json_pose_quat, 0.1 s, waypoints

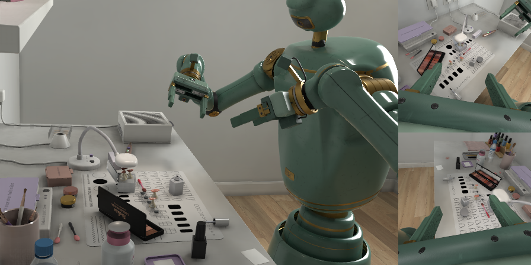R 484 -74 944, 23 86 -45, 95 -11 28, 87. L 440 263 1003, 54 -65 -54, -81 -58 -12, 80. Camera 824 1130 1243, -29 -91 -28, -96 27 10
{"right": {"position": [0.484, -0.074, 0.944], "rotation": [0.247, -0.586, -0.620, -0.461], "gripper": 0.087}, "left": {"position": [0.440, 0.263, 1.003], "rotation": [0.173, 0.767, -0.424, 0.450], "gripper": 0.080}}

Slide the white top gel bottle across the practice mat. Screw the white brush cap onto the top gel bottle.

{"right": {"position": [0.495, -0.061, 0.926], "rotation": [0.278, -0.576, -0.629, -0.442], "gripper": 0.082}, "left": {"position": [0.449, 0.239, 0.988], "rotation": [0.123, 0.704, -0.546, 0.437], "gripper": 0.074}}
